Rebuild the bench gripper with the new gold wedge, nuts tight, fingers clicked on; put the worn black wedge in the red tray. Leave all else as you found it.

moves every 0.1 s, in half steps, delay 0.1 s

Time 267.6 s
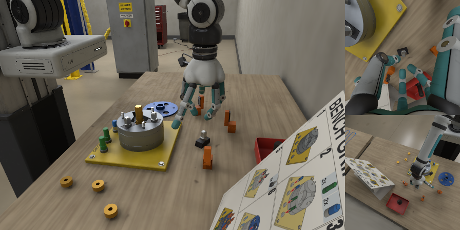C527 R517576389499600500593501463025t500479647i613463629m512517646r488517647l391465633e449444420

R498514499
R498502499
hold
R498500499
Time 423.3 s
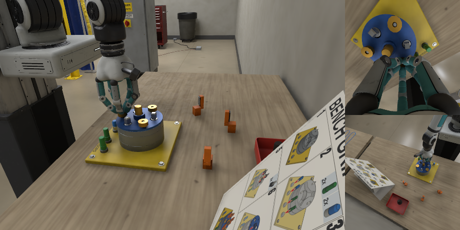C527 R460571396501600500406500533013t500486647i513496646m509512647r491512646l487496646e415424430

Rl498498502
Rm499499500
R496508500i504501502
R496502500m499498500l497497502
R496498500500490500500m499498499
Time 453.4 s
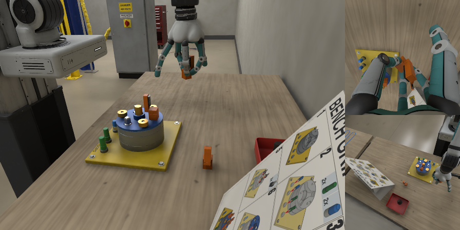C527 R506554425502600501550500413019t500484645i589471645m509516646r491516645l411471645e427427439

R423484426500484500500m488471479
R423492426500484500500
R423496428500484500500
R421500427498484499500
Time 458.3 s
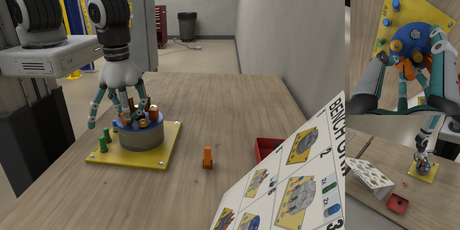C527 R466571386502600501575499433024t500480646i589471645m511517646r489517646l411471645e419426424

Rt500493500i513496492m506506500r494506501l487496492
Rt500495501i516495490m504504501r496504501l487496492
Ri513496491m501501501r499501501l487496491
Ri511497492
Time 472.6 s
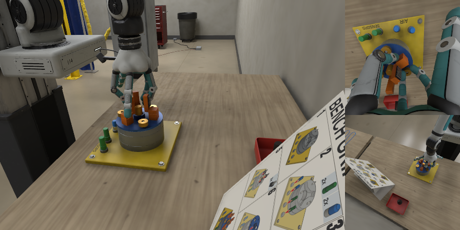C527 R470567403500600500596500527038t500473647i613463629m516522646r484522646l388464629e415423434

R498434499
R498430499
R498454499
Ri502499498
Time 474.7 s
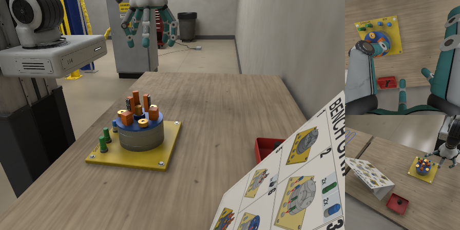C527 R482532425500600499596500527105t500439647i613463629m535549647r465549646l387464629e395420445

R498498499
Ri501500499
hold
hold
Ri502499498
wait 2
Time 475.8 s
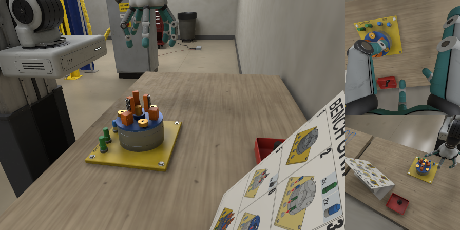C527 R482532425500600500596500527109t500437647i613463629m536550647r463551646l387464629e395420445

hold
hold
hold
hold
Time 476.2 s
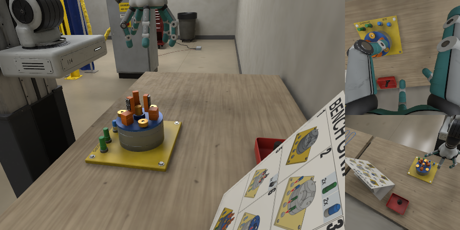C527 R482532425500600500596500527109t500437647i613463629m536550647r463551646l387464629e395420445

done
